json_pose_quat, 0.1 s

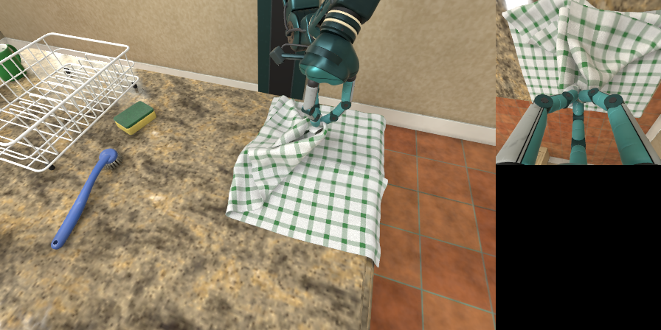R 567 234 136, 12 5 -99, -89 45 -8, 2, tips 0 -9 152, 8 5 151, -8 5 151. Camera 988 247 498, -57 -24 -79, -34 94 -4
{"arm": {"position": [0.567, 0.234, 0.136], "rotation": [0.066, -0.523, 0.850, -0.009], "gripper": 0.002, "thumb": [0.000, -0.009, 0.152], "index": [0.008, 0.005, 0.151], "middle": [-0.008, 0.005, 0.151]}}

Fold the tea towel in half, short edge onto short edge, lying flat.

{"arm": {"position": [0.567, 0.255, 0.112], "rotation": [0.049, -0.524, 0.851, -0.005], "gripper": 0.033, "thumb": [0.000, 0.021, 0.132], "index": [-0.023, -0.013, 0.123], "middle": [0.024, -0.014, 0.122]}}
